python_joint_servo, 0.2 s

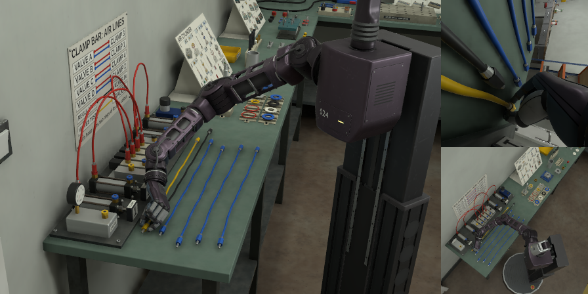R joints 38 51 -64 68 -45 38 26, 537 -231 11, 73 16 -67, -24 97 -3, 8, tips 13 26 105, 12 56 106, 5 37 62, -8 33 56, -18 33 50. Torso joints 770. Base. Camera 1131 990 924, -50 -74 -45, -84 55 3
arm.servo_j([0.663, 0.885, -1.115, 1.187, -0.784, 0.656, 0.458])
arm.gripper.move(0.008)
arm.move_thumb(0.013, 0.026, 0.105)
arm.move_index(0.012, 0.056, 0.106)
arm.move_middle(0.005, 0.037, 0.062)
arm.move_ring(-0.008, 0.033, 0.056)
arm.move_little(-0.018, 0.033, 0.050)
torso.move(0.770)
base.move(0.000, 0.000, 0.000)

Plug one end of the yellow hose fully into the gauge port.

arm.servo_j([0.669, 0.895, -1.122, 1.203, -0.790, 0.650, 0.473])
arm.gripper.move(0.000)
arm.move_thumb(0.016, 0.049, 0.095)
arm.move_index(0.017, 0.033, 0.095)
arm.move_middle(0.005, 0.037, 0.060)
arm.move_ring(-0.008, 0.034, 0.053)
arm.move_little(-0.018, 0.033, 0.049)
